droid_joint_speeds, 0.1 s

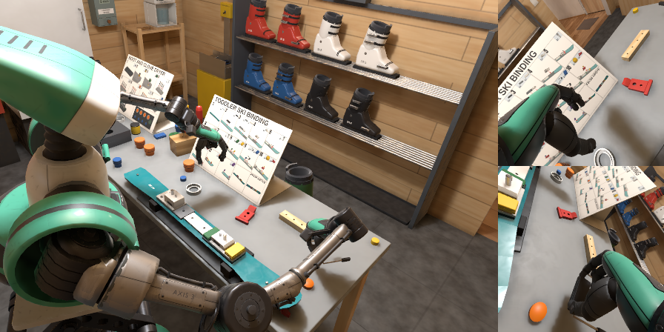R joints 66 25 -47 59 85 -79 -64, 603 -123 82, 2 1 -100, 12 99 1, 30, tips 15 16 124, 14 76 125, 6 45 63, -10 42 56, -22 42 51. L joints 92 91 -87 133 61 -62 49, 435 301 171, 1 1 -100, -100 1 -1, 60, tips 15 -9 124, 24 -84 125, 6 -84 126, -10 -40 66, -21 -39 60. Torso joints 256. Base. Camera 127 -669 817, 35 76 -55, 92 -39 5

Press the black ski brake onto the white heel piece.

[0.19, -0.09, -0.02, -0.28, 0.16, -0.49, -0.65, 0.85, 0.000, 0.000, 0.000, 0.000, 0.000, 0.000, 0.000, 0.000, 0.000, 0.000, 0.000, 0.000, 0.000, 0.000, 0.000, 0.00, 0.00, 0.00, 0.00, 0.00, 0.00, 0.00, 0.37, 0.000, 0.000, 0.000, 0.000, 0.000, 0.000, 0.000, 0.000, 0.000, 0.000, 0.000, 0.000, 0.000, 0.000, 0.000, 0.000, 0.000, 0.000, 0.00]
